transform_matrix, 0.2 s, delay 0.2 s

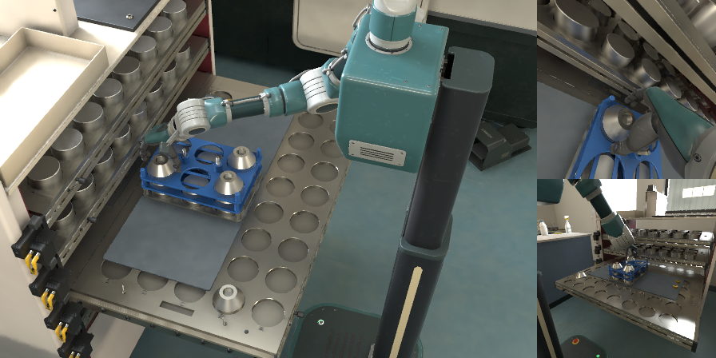R 594 -112 127, 1 -2 -100, 98 -20 2, 85, tips 15 -3 125, 24 97 125, 7 97 125, -10 40 65, -21 39 58. Base. Camera -23 999 1394, 19 -66 -73, -96 -29 1
matrix: 0.201 0.980 0.013 0.594 0.979 -0.201 -0.017 -0.112 -0.014 0.016 -1.000 0.127; gripper: 0.085; thumb: 0.015 -0.003 0.125; index: 0.024 0.097 0.125; middle: 0.007 0.097 0.125; ring: -0.010 0.040 0.065; little: -0.021 0.039 0.058
base: 0.000 0.000 0.000

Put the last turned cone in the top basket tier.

matrix: 0.037 0.999 0.010 0.556 0.999 -0.037 -0.015 -0.073 -0.015 0.010 -1.000 0.167; little: -0.021 0.039 0.059
